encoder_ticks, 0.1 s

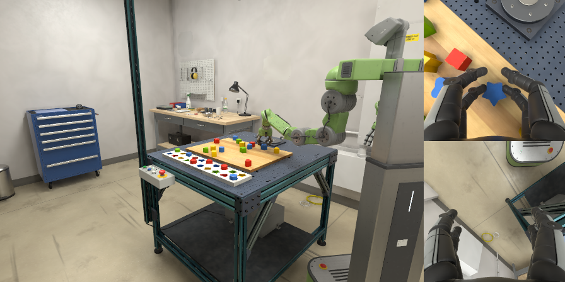R joints 24 -21 96 39 116 152 2, 451 -364 89, 0 0 -100, 0 100 0, 126, tips 18 -74 147, 18 74 147, -18 74 147, -18 -74 147. L joints 21 7 58 47 48 -103 91, 657 349 66, 49 -10 -86, -20 -98 -1, 23, tips 18 19 147, 18 -20 147, -18 -21 147, -18 22 147. Torso joints 647. Base. Camera -969 904 523, 96 -11 -25, -11 -99 -1
2325,1812,3142,2492,3372,3779,2071,126,18,-74,147,18,74,147,-18,74,147,-18,-74,147,2291,2125,2705,2582,2594,874,3088,23,18,19,147,18,-20,147,-18,-21,147,-18,22,147,647,0,0,2048

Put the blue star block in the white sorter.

2325,1813,3141,2492,3372,3779,2071,126,18,-74,147,18,74,147,-18,74,147,-18,-74,147,2290,2126,2704,2582,2594,875,3088,11,18,12,147,18,-13,147,-18,-22,147,-18,23,147,647,0,0,2048
